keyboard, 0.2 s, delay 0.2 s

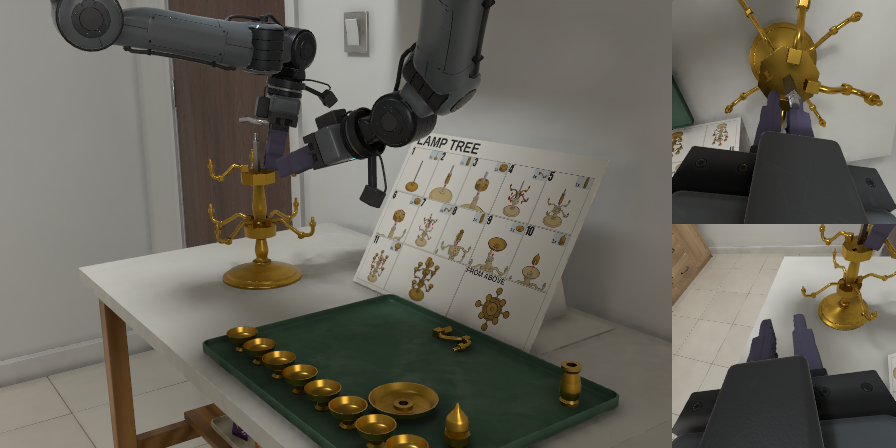R -69 192 1117, -74 38 55, 59 0 81, 22. L -121 233 1379, -21 98 -5, -22 0 98, 11. Base. Camera 450, -1 25 97, 100 2 0

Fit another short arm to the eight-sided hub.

L> z11
